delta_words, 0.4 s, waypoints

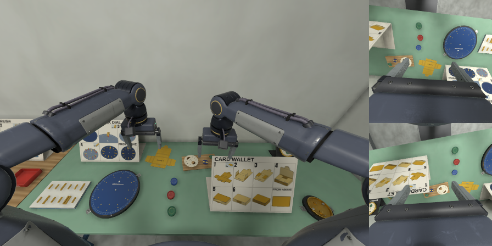R 120 402 328, 0 100 -1, -100 0 7, 109. L -161 378 357, 0 100 0, -100 0 0, 110. Base. Camera 1621, 0 60 80, 100 0 0

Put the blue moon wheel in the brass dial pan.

R right 8 down 72 away 150 cw 21 close 51 L right 0 B500500500
